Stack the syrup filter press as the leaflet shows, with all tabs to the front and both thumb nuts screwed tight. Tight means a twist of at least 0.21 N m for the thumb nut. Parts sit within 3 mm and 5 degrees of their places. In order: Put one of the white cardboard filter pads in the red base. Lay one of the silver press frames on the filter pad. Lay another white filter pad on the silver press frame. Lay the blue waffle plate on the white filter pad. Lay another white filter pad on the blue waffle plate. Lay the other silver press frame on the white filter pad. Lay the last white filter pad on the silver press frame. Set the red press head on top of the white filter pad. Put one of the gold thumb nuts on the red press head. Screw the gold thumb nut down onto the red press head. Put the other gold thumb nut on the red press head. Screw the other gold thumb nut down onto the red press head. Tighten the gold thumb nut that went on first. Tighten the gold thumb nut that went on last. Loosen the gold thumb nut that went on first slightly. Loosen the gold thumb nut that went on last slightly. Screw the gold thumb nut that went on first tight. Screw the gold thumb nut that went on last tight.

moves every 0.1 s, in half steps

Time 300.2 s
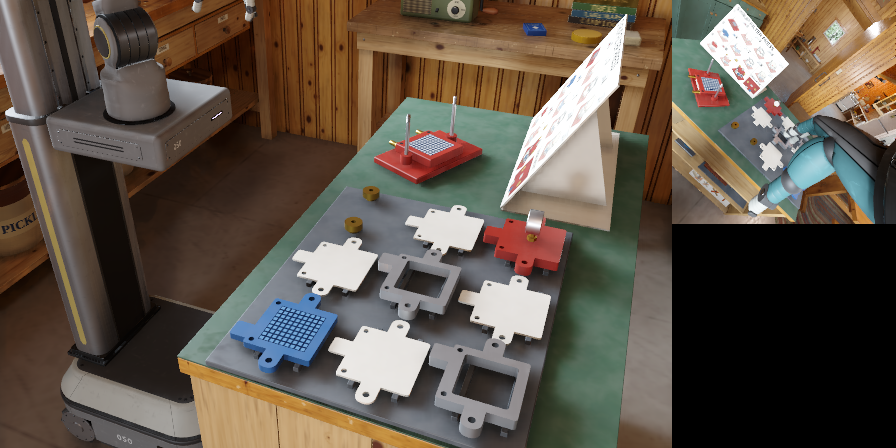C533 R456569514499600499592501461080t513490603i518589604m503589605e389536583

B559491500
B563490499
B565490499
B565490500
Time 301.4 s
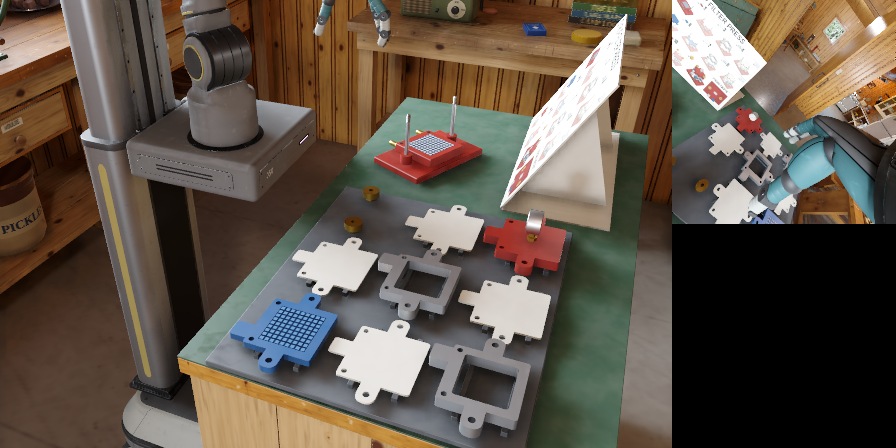C533 R506569485498600499592501461080t513490603i518589604m503589605e436536555

hold
hold
R505508493500504500500t500503501i500497501m500497500
R509516489500510500500t500508501i500491501m500491500
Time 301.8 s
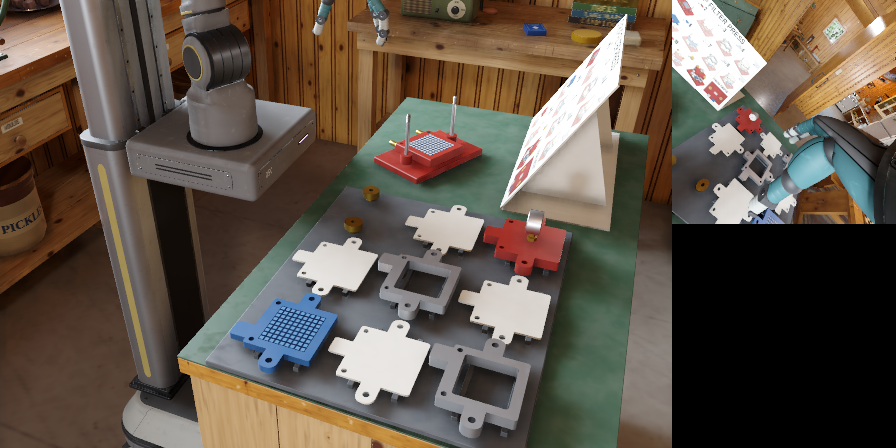C533 R505569485499600499592501460080t513490603i518589604m503589605e436536555

R519526482500518500500t500512501i500489501m500488500
R526534476500524500500t500512500i500488500m500488500
R531544470500530500500t500511500i500490500m500488500
R534552462500536500500t500510500i500490500m500489500
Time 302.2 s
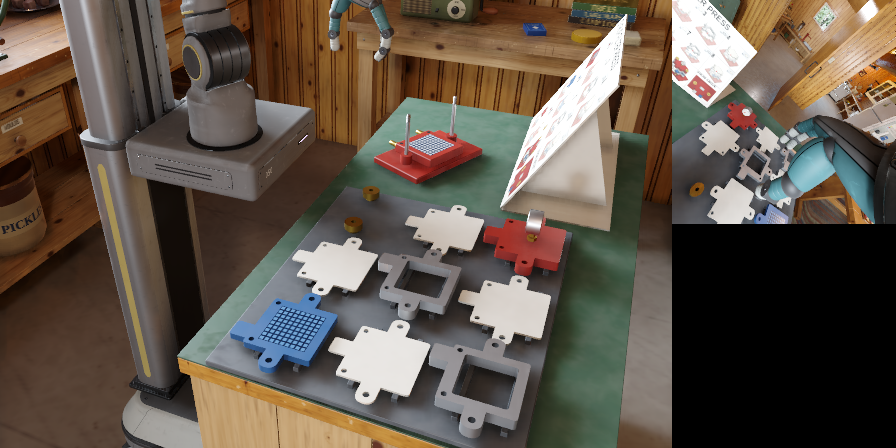C533 R509575481498600500586501449058t513504604i518574605m503575605e438535554

R539556460500542500500t500511500m500495500
R544560458500544500500t500502500i500499500
R547562457498544499500t500504500i500498500m500498500
R549564454498544499500t501516497i500489498m500492498
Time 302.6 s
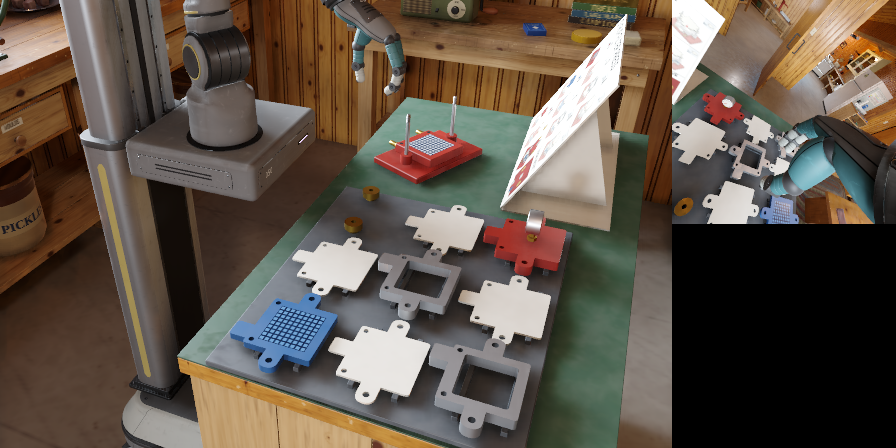C533 R516585474498600500571502429046t513511605i518569606m503569605e443535549

R550564452498546499500t500501500i500499500m500498500
R550564452500546500500t500497500
R550564452498546499500
R549566454498544499500i500502500
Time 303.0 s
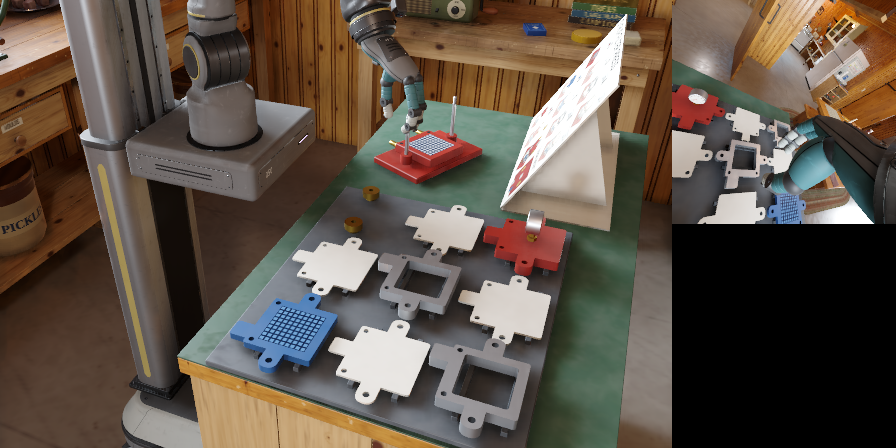C533 R524596466498600501549502413041t513513604i518567606m503567605e452535540

R548566456498544499500
R545564457498546499500
R545564457498546499500
R545564457498546499500
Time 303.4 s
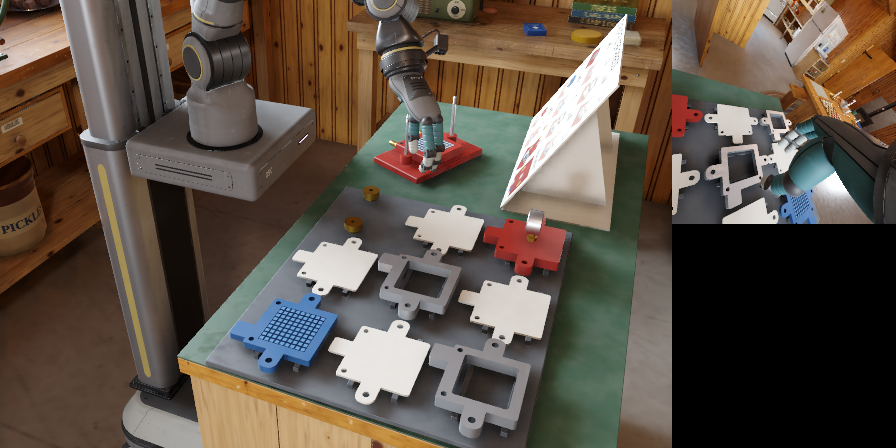C533 R531605459498600501528502404043t513511604i518567605m503567605e462540530

R546566455498546499500
R544566454498546499500
R544566454497544501500
R542564455499544502500
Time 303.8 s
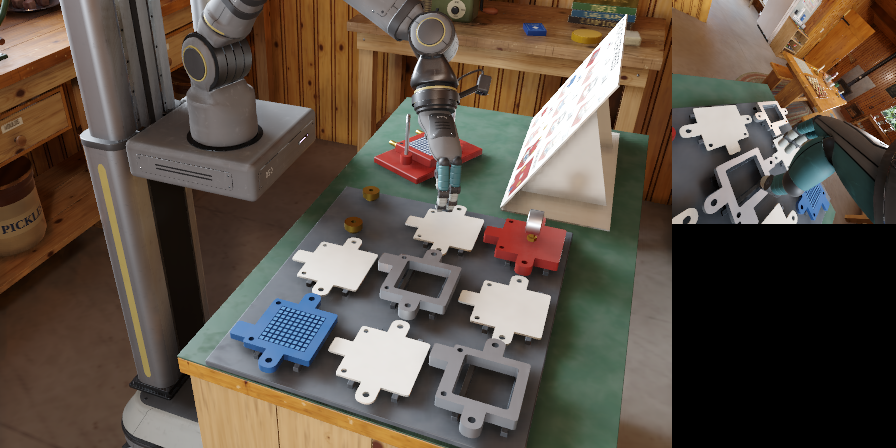C533 R539618450499600502497501400043t513511604i518567605m503567605e476549521

R542562455500544500500
R542564453498544499500
R540570454498542499500
R536578459498538499500
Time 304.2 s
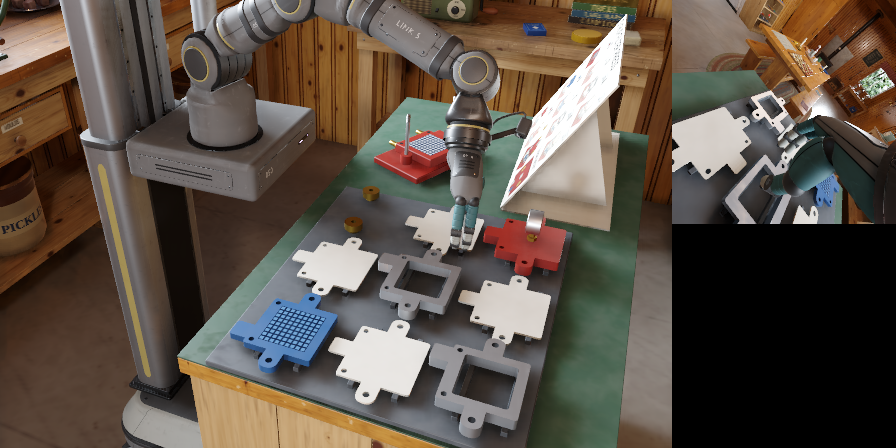C533 R546629442499600502471501404043t513511604i518567605m503567605e489565514

R525578472498526499500
R514574484498514499500
R505558493
R501542498
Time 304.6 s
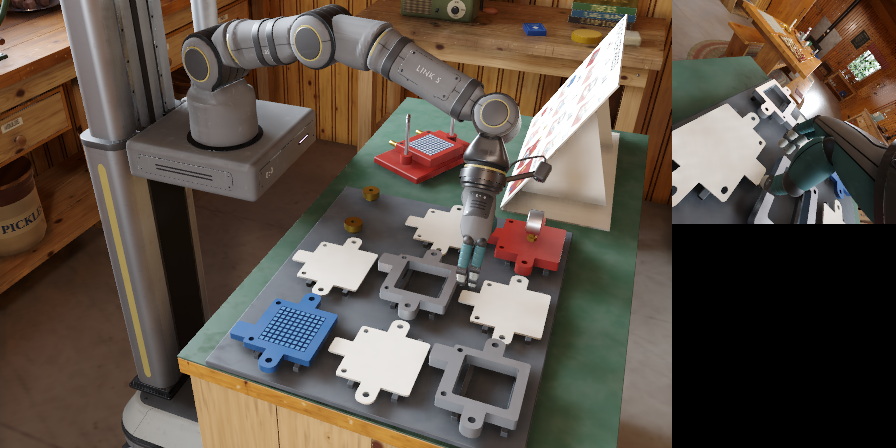C533 R549642439499600502460501408043t513511604i518567605m503567605e495581510

R498524499
hold
hold
hold
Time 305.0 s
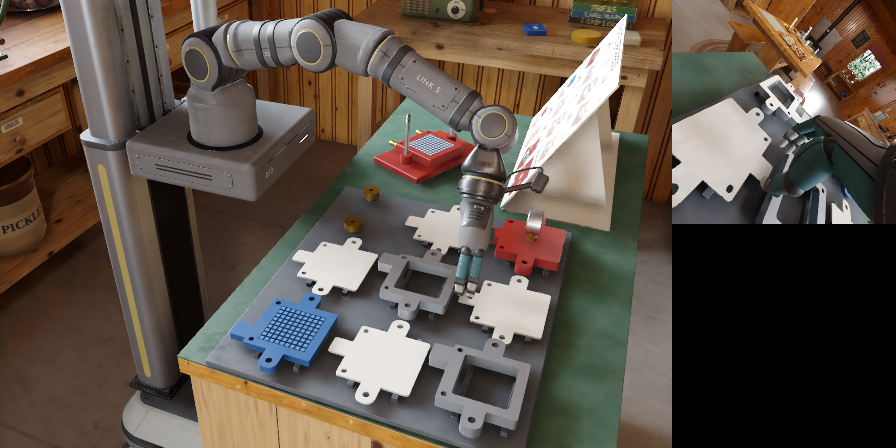C533 R549645439499600501460501408043t513511604i518567605m503567605e495581510

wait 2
R500504500
R500512500
R500524500
R502530501500502500500
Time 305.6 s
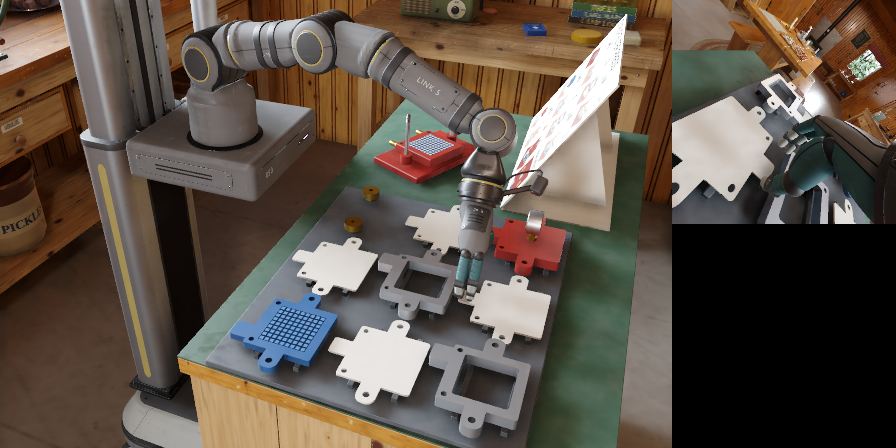C533 R549647439499600501460501408043t513511604i518567605m503567605e496582510

R502534501
R501534503
R499528502
R499518502
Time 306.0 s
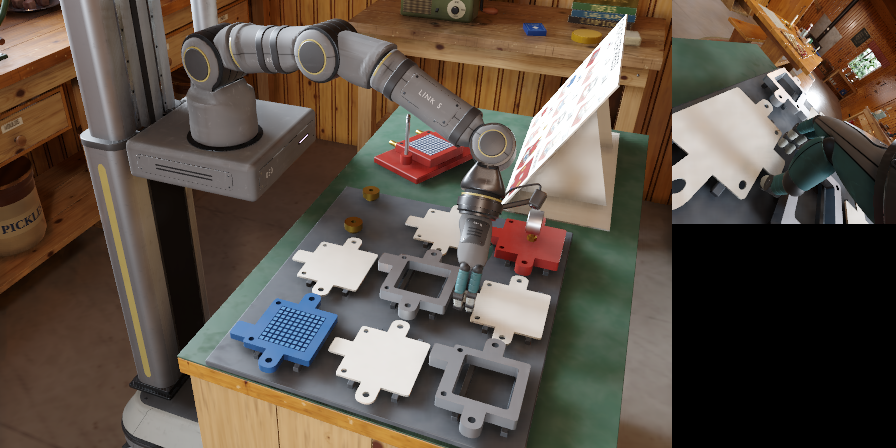C533 R549653439499600501459501409043t513511604i518567605m503567605e497586510

R500510500
R500504500
hold
hold
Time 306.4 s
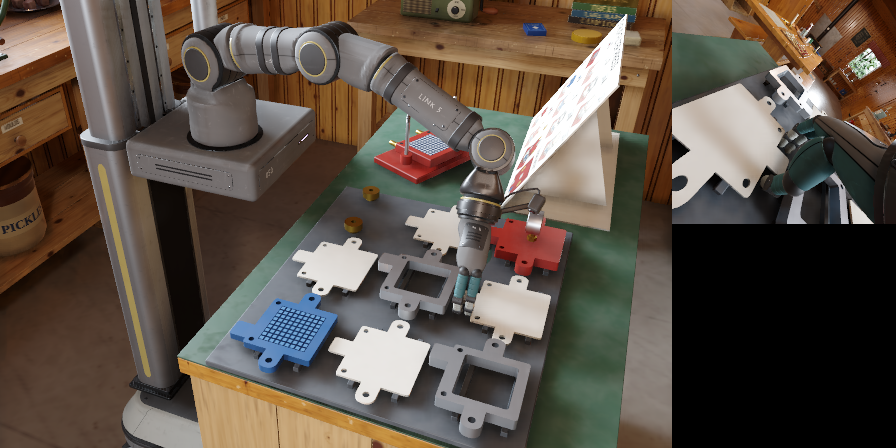C533 R549654439499600501459501409043t513511604i518567605m503567605e497586510

Rt500503500i500497500m500497500
R499500502t500506500i500495500m500495500
Ri500495500m500495500
Rt500505500i500495500m500495500
Rt500504500i500495500m500495500
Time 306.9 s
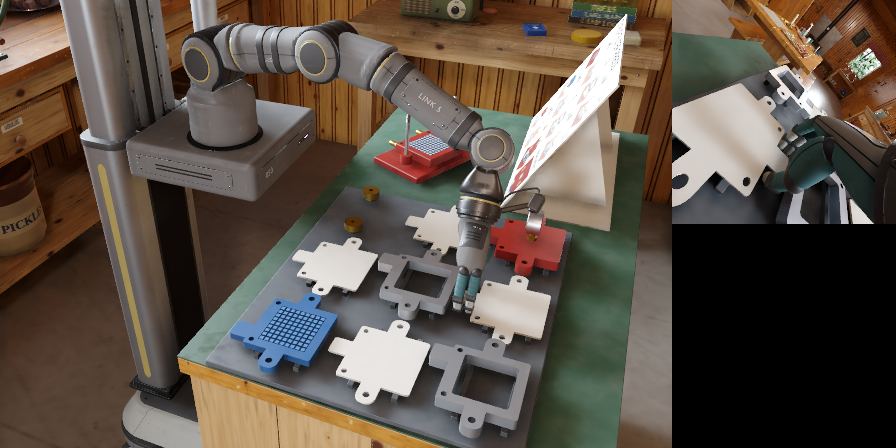C533 R549654439499600501459501409033t513516605i518562605m503562605e497586510

Rt500504500i500495500m500495500
Rt500504500i500495500m500495500
Rt500505500i500495500m500495500
Rt500502500i500494500m500495500
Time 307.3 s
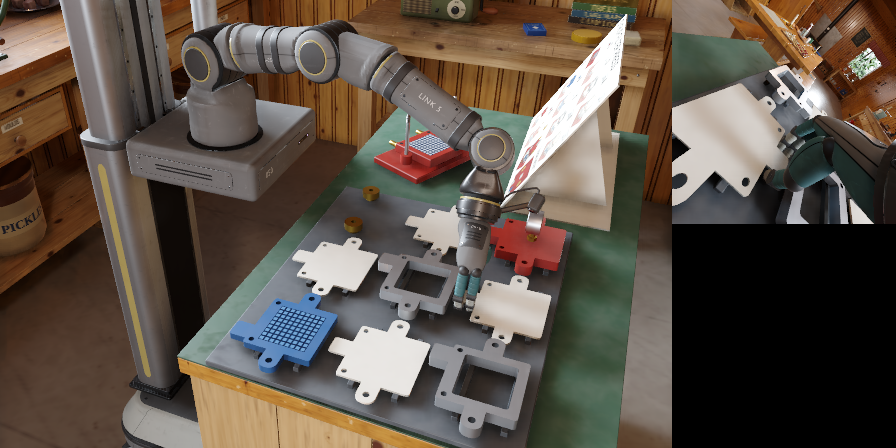C533 R549654439499600501459501409026t513519605i518557606m503557605e497586510

Rt500504499i500497499m500499499
R500494500t501512497i500494498m500497498
R500488500t501520494i499490496m500495497
R500478500t502521494i499488496m500494498
